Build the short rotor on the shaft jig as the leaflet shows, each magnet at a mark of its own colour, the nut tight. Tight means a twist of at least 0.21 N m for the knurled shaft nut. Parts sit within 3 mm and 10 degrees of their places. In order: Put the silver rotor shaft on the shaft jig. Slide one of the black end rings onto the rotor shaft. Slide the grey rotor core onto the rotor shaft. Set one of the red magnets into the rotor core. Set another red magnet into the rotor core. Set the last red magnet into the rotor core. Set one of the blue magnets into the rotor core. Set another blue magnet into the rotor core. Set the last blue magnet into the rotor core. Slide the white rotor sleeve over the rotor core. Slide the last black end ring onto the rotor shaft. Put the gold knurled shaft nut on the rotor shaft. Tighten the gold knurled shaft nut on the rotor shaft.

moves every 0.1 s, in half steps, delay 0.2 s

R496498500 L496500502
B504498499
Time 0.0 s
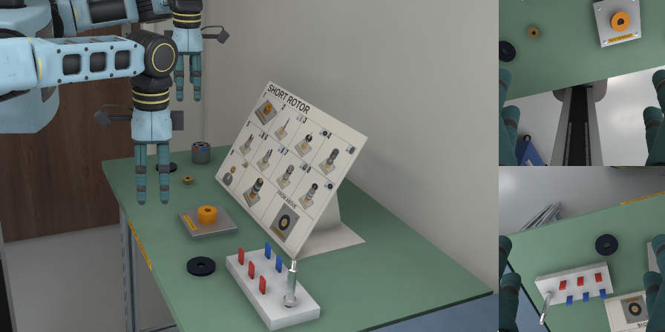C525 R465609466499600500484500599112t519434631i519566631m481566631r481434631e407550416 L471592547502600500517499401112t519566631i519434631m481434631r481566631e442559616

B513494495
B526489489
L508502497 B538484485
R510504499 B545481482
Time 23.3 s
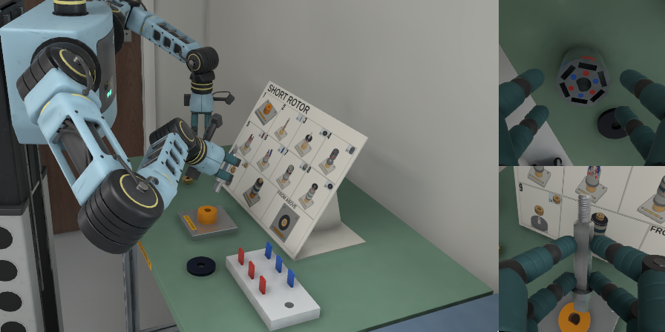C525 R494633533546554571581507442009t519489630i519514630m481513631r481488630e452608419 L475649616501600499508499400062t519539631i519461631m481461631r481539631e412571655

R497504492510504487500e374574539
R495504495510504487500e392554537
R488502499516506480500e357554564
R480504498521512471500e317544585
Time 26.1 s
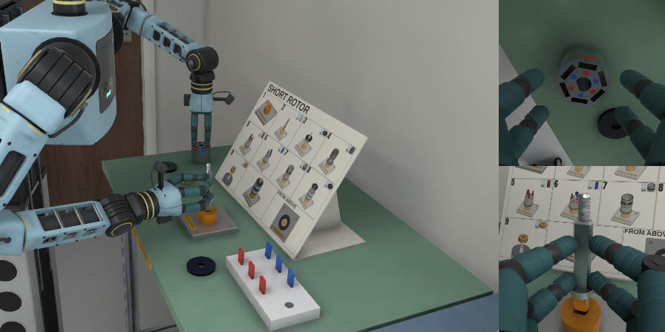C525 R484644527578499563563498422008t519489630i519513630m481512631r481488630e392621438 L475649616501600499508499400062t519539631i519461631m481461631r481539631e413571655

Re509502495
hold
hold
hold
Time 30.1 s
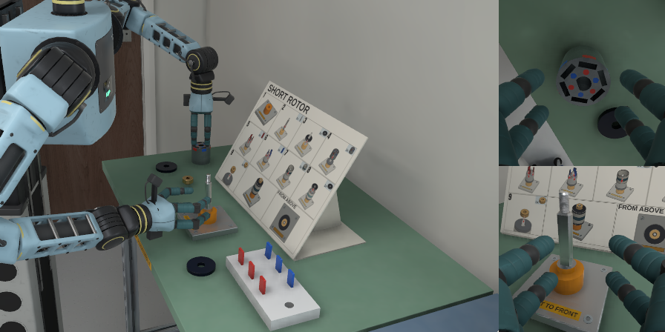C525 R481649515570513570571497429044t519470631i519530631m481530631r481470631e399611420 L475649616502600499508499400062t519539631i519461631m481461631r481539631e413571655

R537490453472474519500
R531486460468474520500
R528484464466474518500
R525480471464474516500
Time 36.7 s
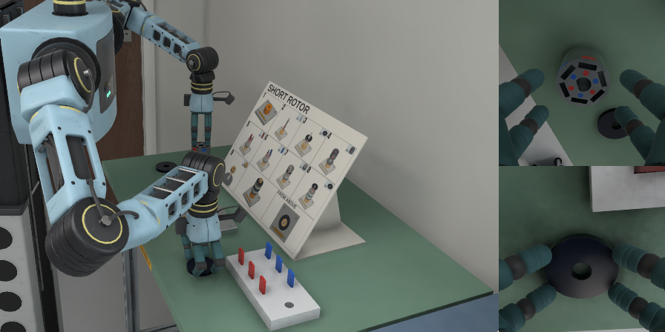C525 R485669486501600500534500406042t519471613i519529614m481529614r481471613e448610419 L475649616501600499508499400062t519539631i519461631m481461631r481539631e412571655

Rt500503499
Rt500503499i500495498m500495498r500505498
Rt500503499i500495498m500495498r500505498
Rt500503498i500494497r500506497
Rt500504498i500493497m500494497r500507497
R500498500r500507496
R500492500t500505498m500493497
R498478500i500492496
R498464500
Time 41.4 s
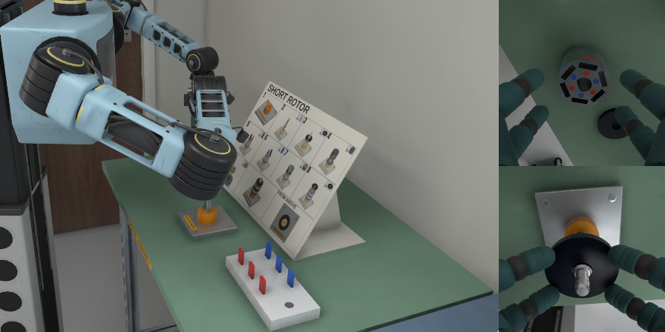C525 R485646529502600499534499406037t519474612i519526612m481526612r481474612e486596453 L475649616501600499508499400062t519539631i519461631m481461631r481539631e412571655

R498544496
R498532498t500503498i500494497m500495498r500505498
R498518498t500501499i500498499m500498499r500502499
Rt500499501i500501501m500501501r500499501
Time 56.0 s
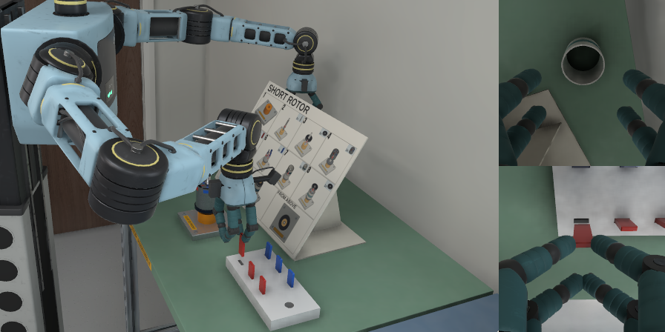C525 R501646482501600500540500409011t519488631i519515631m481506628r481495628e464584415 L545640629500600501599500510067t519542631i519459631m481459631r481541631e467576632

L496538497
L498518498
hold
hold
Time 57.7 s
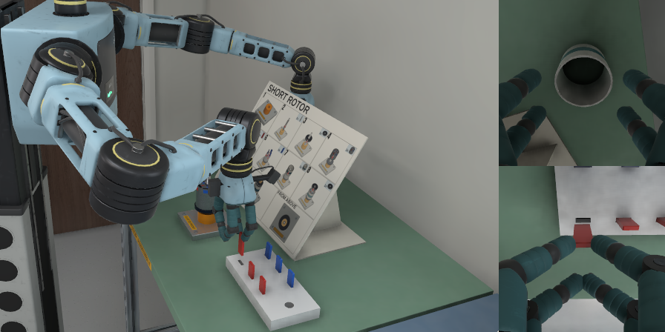C525 R499644484501600500540500408011t519488631i519515631m481506628r481495628e465585416 L545649628501600501599499510067t519542631i519459631m481459631r481541631e468580631

R448440585498500500500e559496553
R445436591498500500500
R445434593
R445434593
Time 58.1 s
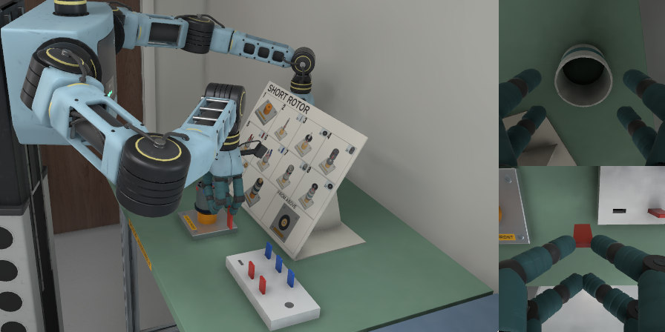C525 R492634498502600499540499408011t519488631i519515631m481506628r481495628e474584424 L545649628501600501599499510067t519542631i519459631m481459631r481541631e468580631

R445436593500500500500e566468595
R445442593e562444595
R448468587498498500500e551446593
R453496576e536470584
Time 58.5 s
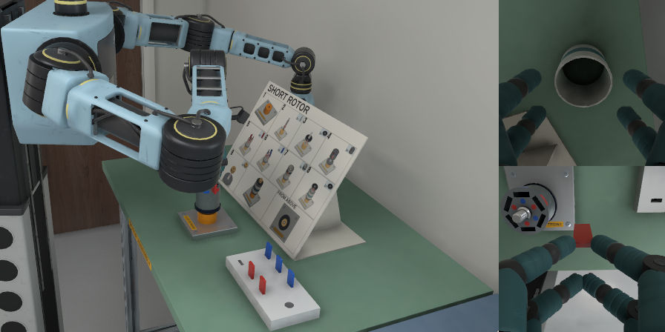C525 R482623514502600499540498409011t519488631i519515631m481506628r481495628e486580440 L545649628501600501599499510067t519542631i519459631m481459631r481541631e468580631

R468524550
R483538522
R494536503
R498524496
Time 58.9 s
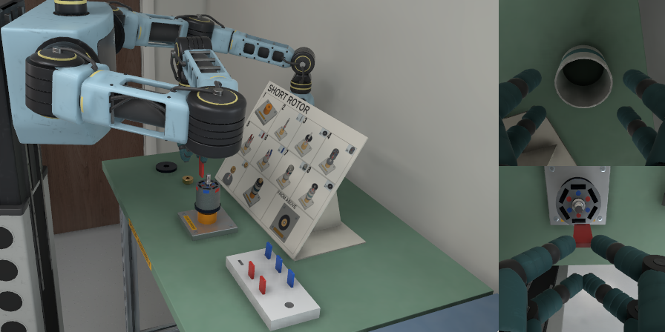C525 R476625525502600497541497409011t519488631i519515631m481506628r481495628e491577451 L545649629501600501599499510067t519542631i519459631m481459631r481541631e468580631

R498512498
hold
hold
hold
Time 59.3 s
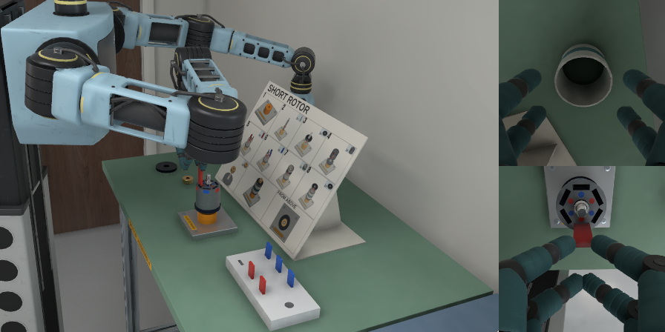C525 R476628525502600498541497409011t519488631i519515631m481506628r481495628e491578451 L545649628501600501599499510067t519542631i519459631m481459631r481541631e468580631

hold
hold
hold
R498498496
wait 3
R498502498502502498500
R498506498
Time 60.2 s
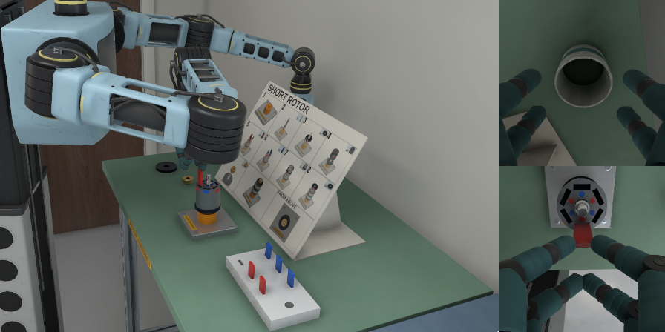C525 R476628525502600498541497409011t519488631i519515631m481506628r481495628e490578451 L545649629501600501599499510067t519542631i519459631m481459631r481541631e468580631

R496510498
R496510498
R496508498
R498504498
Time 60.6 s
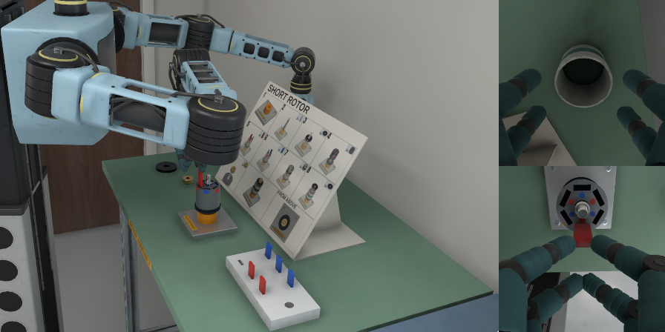C525 R476630525503600499540498409011t519488631i519515631m481506628r481495628e490579451 L545649628501600501599499510067t519542631i519459631m481459631r481541631e468580631

hold
hold
R498510496
R498520496
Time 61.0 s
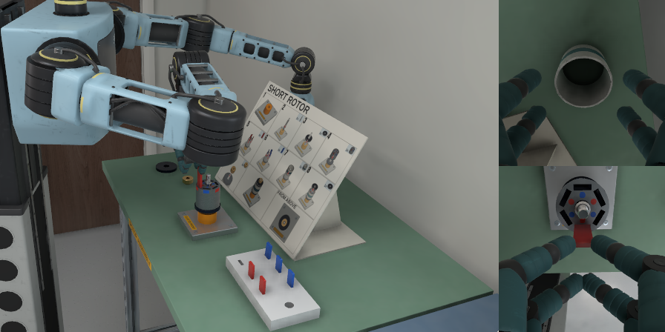C525 R476630525503600499540498409011t519488631i519515631m481506628r481495628e490579451 L545649629501600501599499510067t519542631i519459631m481459631r481541631e468580631

R498530496
R498532498
R498530498
R498528498t500510496i500484493m500492496r500508496
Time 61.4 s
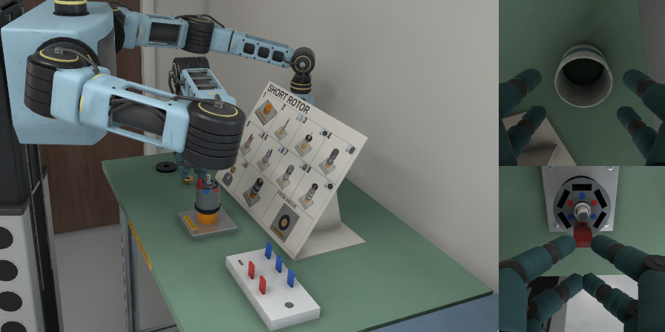C525 R476635525503600498540498409011t519488631i519515631m481506628r481495628e490581450 L545649629501600501599499510067t519542631i519459631m481459631r481541631e468580631

Rt500503499i500495498m500497499r500503499
Rt500499500i500501500m500501500r500499500
Rt500497500i500503500m500503500r500497500
Rt500495500i500505500m500505500r500495500
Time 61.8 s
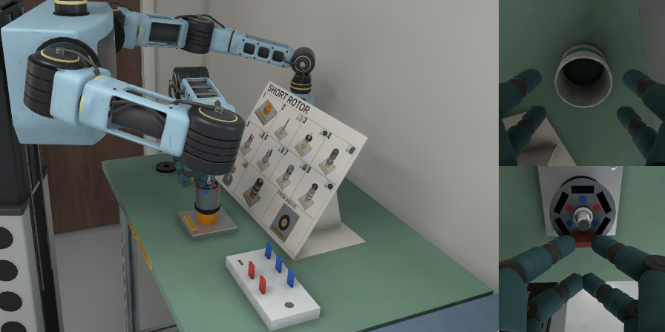C525 R476639525502600498540498409013t519487631i519516631m481507628r481494628e489583450 L545649629501600501599499510067t519542631i519459631m481459631r481541631e468580631

Rt500491500i500508500m500510502r500489502
Rt500493500i500505500m500511502r500488502
Rt500496500i500502500m500509502r500490502
Ri500499500m500506501r500493502
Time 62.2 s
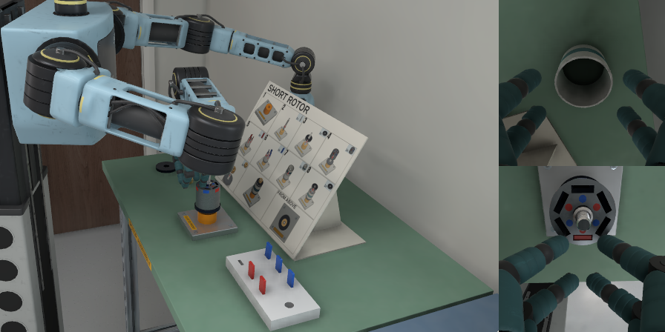C525 R476639525503600499540498409028t519479631i519523631m481515630r481485629e489583450 L545649629501600501599499510067t519542631i519459631m481459631r481541631e468580631

hold
Rm500502501
R498500498
Rr500499500
Rm500501500
hold
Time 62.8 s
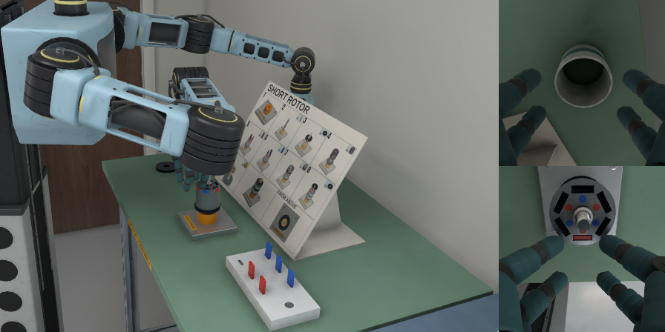C525 R476639525503600499540498409028t519478631i519522631m481522631r481478631e489583450 L545649629501600501599499510067t519542631i519459631m481459631r481541631e468580631

hold
R500478496
R503458490t500498500i500502500m500502500r500498500
R516446468502500502500
R531452440
R546478414502500502500
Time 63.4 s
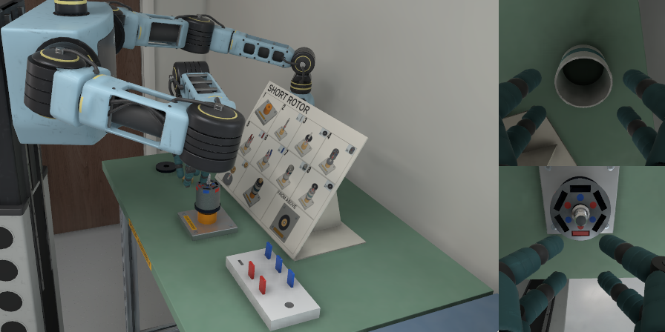C525 R477633523502600499540498409030t519477631i519523631m481523631r481477631e489580448 L545649629501600501599499510067t519542631i519459631m481459631r481541631e468580631

R552508397
R555532389500500502500
R557540386
R559544390
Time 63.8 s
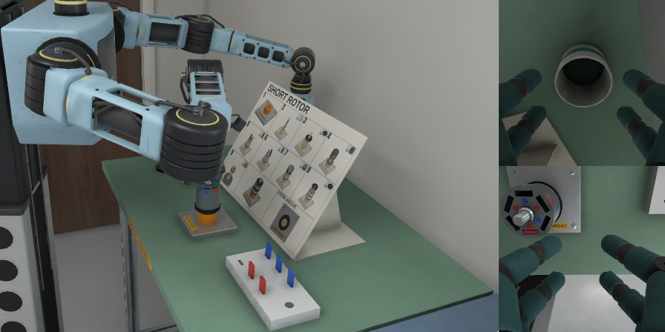C525 R486632507501600501540500409032t519476631i519524631m481524631r481476631e481579430 L545649628501600501599499510067t519542631i519459631m481459631r481541631e468580631

R558546394
R556548397
R552548399
R551546403
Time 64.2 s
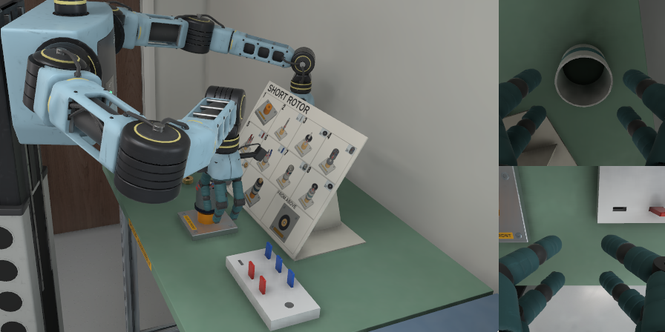C525 R496640488500600501540500409032t519476631i519524631m481524631r481476631e469579417 L545649628501600501599499510067t519542631i519459631m481459631r481541631e468580631

R546542412
R534536433
R521530457
R510518479
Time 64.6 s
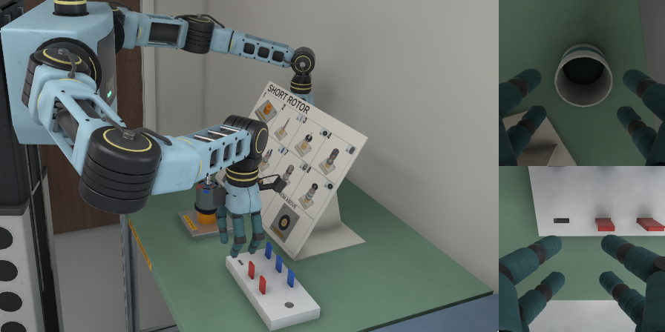C525 R504648473500600501540500409032t519476631i519524631m481524631r481476631e461579411 L545649628501600501599499510067t519542631i519459631m481459631r481541631e468580631

R503508492
hold
hold
hold
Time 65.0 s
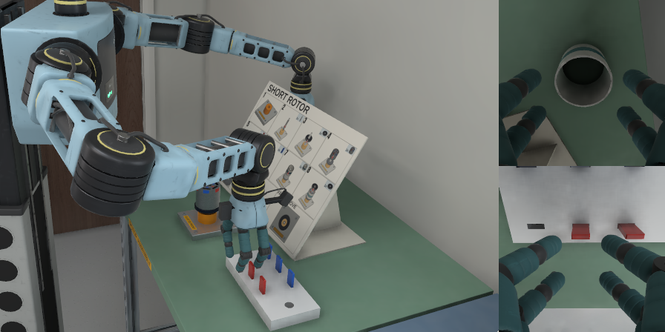C525 R506651470501600500540500409032t519476631i519524631m481524631r481476631e460580411 L545649628501600501599499510067t519542631i519459631m481459631r481541631e468580631

hold
R498498502
R498498504
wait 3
R498510498t500501500i500499500m500499500r500501500
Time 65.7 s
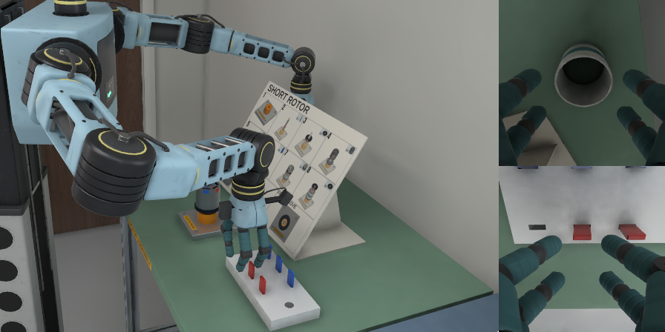C525 R506651471501600500540500409032t519476631i519524631m481524631r481476631e460580411 L545649628501600501599499510067t519542631i519459631m481459631r481541631e468580631

R496520497t500504499i500493498m500494498r500506498
R496526497t500503500i500497500m500497500r500503500
R496522498t500504499i500493498m500493498r500507498
R498514498t500499501i500501501m500501501r500499501
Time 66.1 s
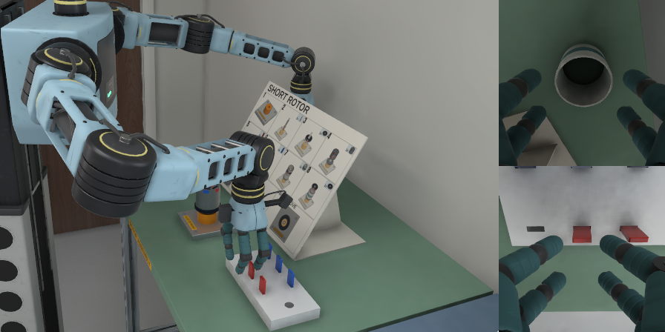C525 R506653470501600500540500408025t519479631i519520630m481521630r481479630e460580411 L545649628501600501599499510067t519542631i519459631m481459631r481541631e468580631

Rt500500501m500501501r500499501
hold
Rt500506500i500496500m500496500r500504500
Ri500495500m500495500r500505500
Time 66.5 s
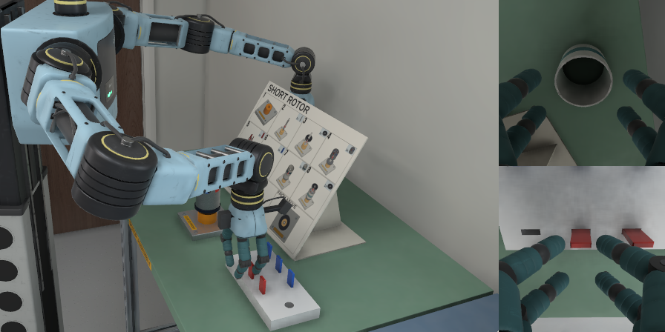C525 R506655470501600500540500409025t519479631i519520631m481521631r481480631e460581411 L545649628501600501599499510067t519542631i519459631m481459631r481541631e468580631

Rt500506500i500495500m500495500r500505500
Rt500506500i500495500m500495500r500505500
Ri500495500m500495500r500505500
Rt500502499i500498499m500499499r500501499
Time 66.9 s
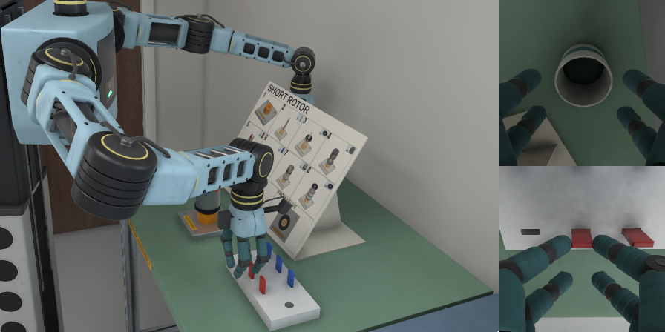C525 R506655470501600500540500409015t519485632i519516631m481516631r481485631e460581411 L545649628501600501599499510067t519542631i519459631m481459631r481541631e468580631

Rt500506497i500490496m500493497r500507497
R498500500t500510495i500483492m500487494r500513494
Rt500512495i500480491m500484493r500516493
Rt500512495i500480491
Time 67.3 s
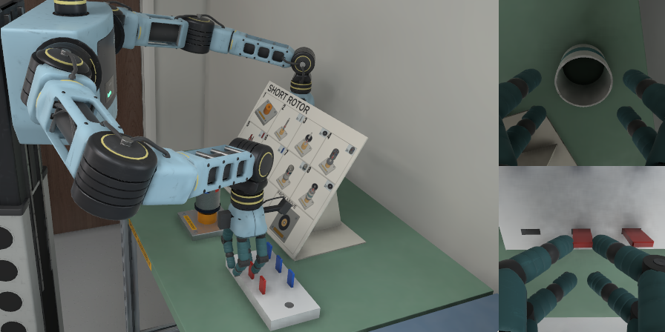C525 R506655470501600500540500409012t519487631i519515631m481509629r481492629e460581411 L545649628501600501599499510067t519542631i519459631m481459631r481541631e468580631

R498498500t500513495i500480491m500490495r500510495
R498490500
R496482500
R496468498
R496458498
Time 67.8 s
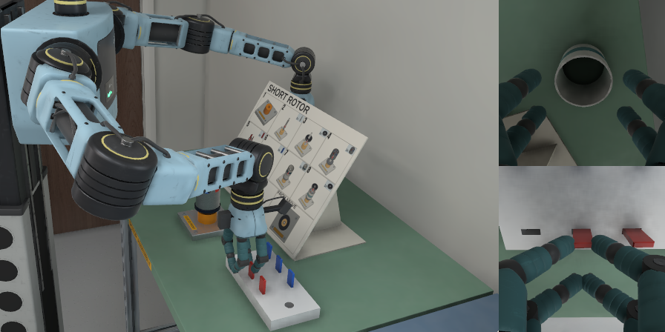C525 R506655470501600500540500409011t519487631i519515631m481506628r481494628e460581411 L545649628501600501599499510067t519542631i519459631m481459631r481541631e468580631

R498454498
R498460500e502480498
R498474500e504488502
hold
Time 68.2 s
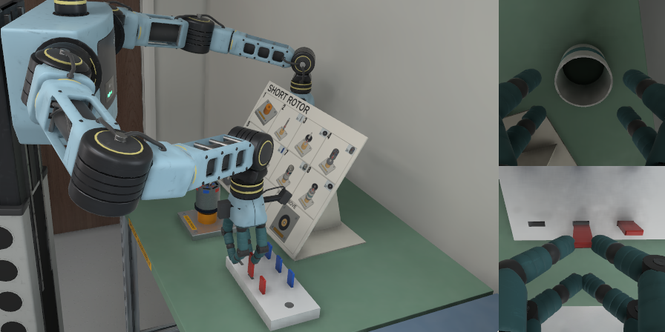C525 R505648470501600500540500409011t519487631i519515631m481506628r481494628e459578410 L545649628501600501599499510067t519542631i519459631m481459631r481541631e468580631

R498496500
hold
hold
R494490515500492500500
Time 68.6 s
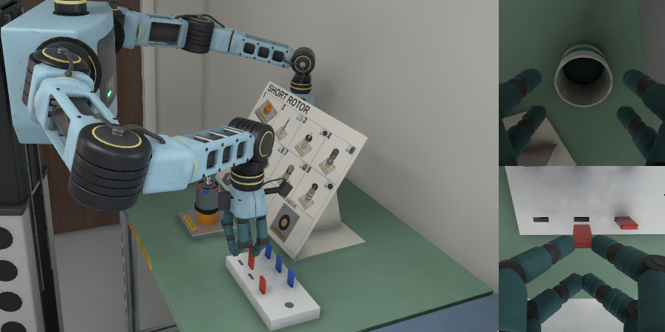C525 R505646470501600500540500409011t519487631i519515631m481506628r481494628e459577410 L545649628501600501599499510067t519542631i519459631m481459631r481541631e468580631

R488480534500484500500
R479466557500472498500
R469458574500462498500
R466454585500456498500
R466452589500454498500
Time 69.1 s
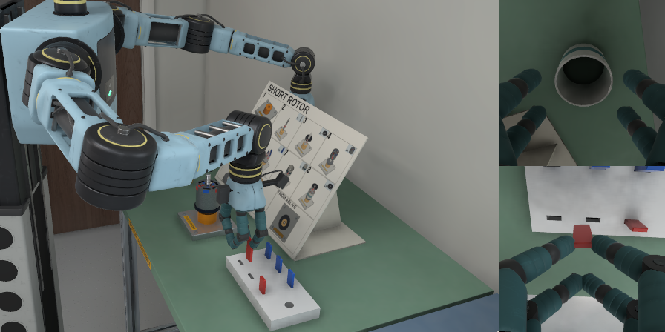C525 R503642477502600500550499413011t519487631i519515631m481506628r481494628e463577413 L545649628501600501599499510067t519542631i519459631m481459631r481541631e468580631

R468452588502454498500
R466452587502454500500e559484555
R464452587500454500500e560484559
R464454585500456498500
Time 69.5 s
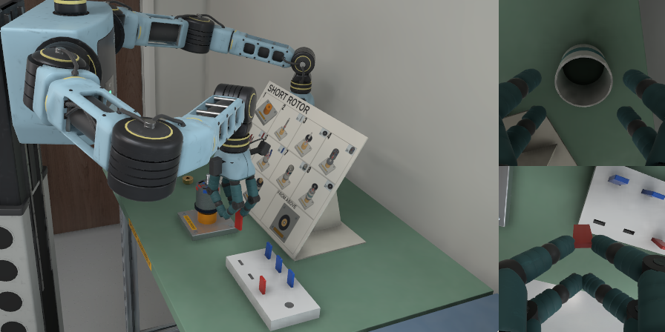C525 R498634492503600501572498430011t519487631i519515631m481506628r481494628e473577421 L545649628501600501599499510067t519542631i519459631m481459631r481541631e468580631

R466454587500456498500
R468456584500456500500
R468460586500454500500
R466468587500454500500
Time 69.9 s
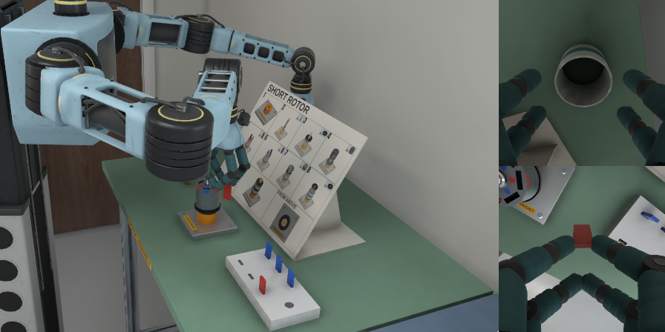C525 R492626507504600501588497452011t519487631i519515631m481506628r481494628e483574433 L545649628501600501599499510067t519542631i519459631m481459631r481541631e468580631

R466486589502454498500
R470506584500456500500
R477530561500470500500
R486546532502484500500
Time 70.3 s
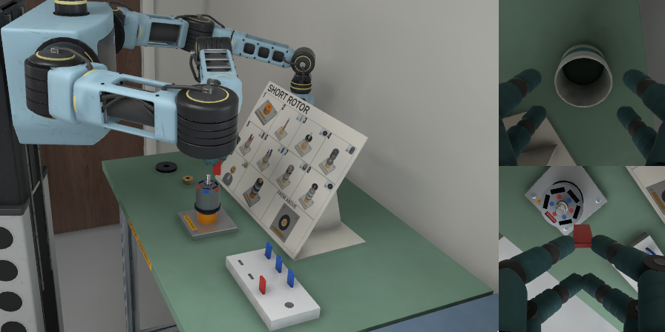C525 R487621522504600501598497478011t519487631i519515631m481506628r481494628e490573448 L545649628501600501599499510067t519542631i519459631m481459631r481541631e468580631

R493542509
R498528498
R498512496
hold
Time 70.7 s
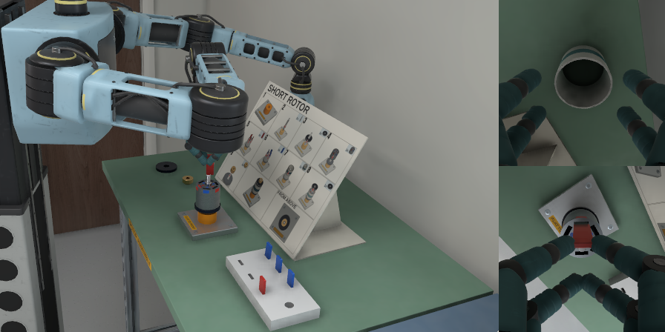C525 R485628529503600501599497489011t519487631i519515631m481506628r481494628e491576452 L545649629501600501599499510067t519542631i519459631m481459631r481541631e468580631

hold
Rt500512495i500479490
hold
hold
